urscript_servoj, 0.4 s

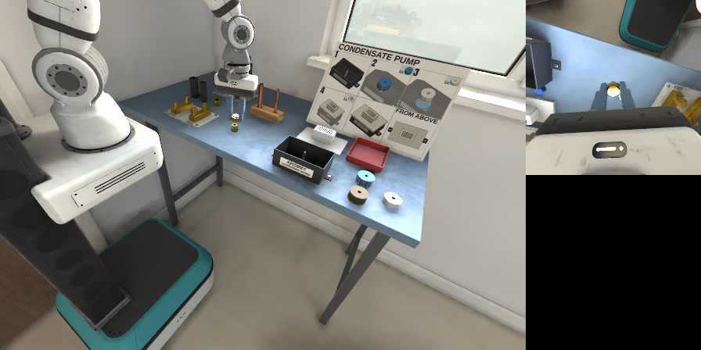R joints 38 14 133 0 33 -60, 347 -223 891, 0 0 -100, -38 93 0, 22. Torso joints 454. Camera -177 -624 1222, 67 36 -64, 54 -84 9
servoj([0.6610, 0.2385, 2.3285, -0.0005, 0.5786, -1.0487])
rq_move(205)
set_torso([0.454])

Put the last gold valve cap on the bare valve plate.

servoj([0.5728, 0.1945, 2.3702, 0.0145, 0.5793, -1.2907])
rq_move(211)
